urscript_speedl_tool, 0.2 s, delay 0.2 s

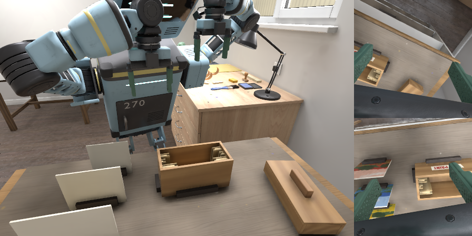R -78 193 540, 0 100 0, 95 0 31, 99. L 126 125 708, 0 100 0, 91 0 42, 110. Base. Camera 473, 0 48 88, 100 0 0

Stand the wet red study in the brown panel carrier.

speedl(in_tool([-0.023, -0.070, 0.025, 0.00, 0.00, 0.68]), a=5) # right
rq_move(53) # right
speedl(in_tool([0.000, 0.000, 0.000, 0.00, 0.00, 0.00]), a=5) # left
rq_move(0) # left
set_base([0.000, 0.000, 0.00])
